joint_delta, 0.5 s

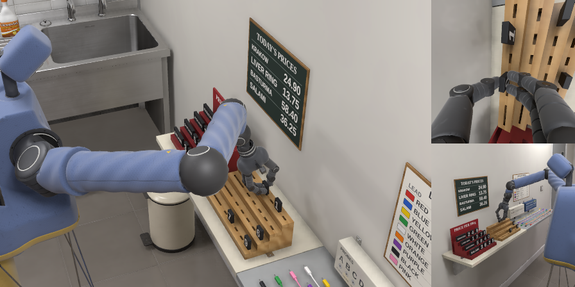R joints 125 53 -125 118 -66 -7 -24, 776 -350 155, 41 -3 -91, -91 7 -41, 9, tips 0 -15 176, 15 17 178, -15 17 177. Torso joints 645. Base. Camera -111 -1680 1449, 38 72 -58, 89 -46 1

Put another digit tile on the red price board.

R546471527501461553533491t500512494i500487495m500489496 B500500500
